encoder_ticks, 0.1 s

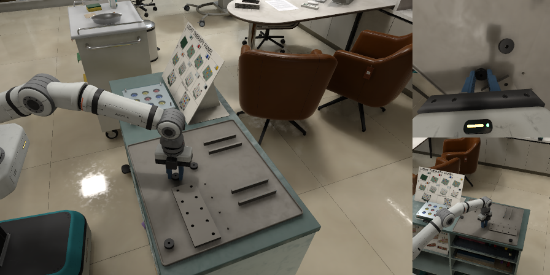R joints 20 61 45 0 75 -91, 747 -254 23, 0 0 -100, 94 -34 0, 26. Torso joints 455. Base. Camera 691 -919 781, 18 73 -66, 97 -22 1
2280,2738,2558,2050,2899,1018,26,455,0,0,2048

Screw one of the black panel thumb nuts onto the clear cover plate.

2279,2735,2545,2050,2914,1019,0,455,0,0,2048
